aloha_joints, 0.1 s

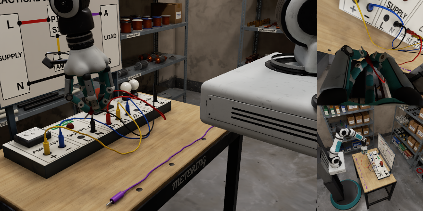R joints -28 27 112 -7 49 148, 476 196 975, -7 -15 -99, -41 -90 16, 16, tips 0 -27 145, 11 -5 146, 7 7 145, -7 8 144, -11 -4 147. Torso joints 739. Base. Camera -137 677 1267, 61 -71 -36, -76 -65 -1
[-0.491, 0.471, 1.951, -0.128, 0.854, 2.581, 0.10, 0.000, -0.027, 0.145, 0.011, -0.005, 0.146, 0.007, 0.007, 0.145, -0.007, 0.008, 0.144, -0.011, -0.004, 0.147, 0.739, 0.000, 0.000, 0.000]

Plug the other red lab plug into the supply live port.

[-0.438, 0.604, 1.720, -0.174, 1.047, 2.656, 0.08, 0.000, -0.011, 0.136, -0.019, 0.006, 0.121, -0.010, -0.014, 0.124, 0.010, -0.013, 0.124, 0.022, 0.007, 0.119, 0.738, 0.000, 0.000, 0.000]
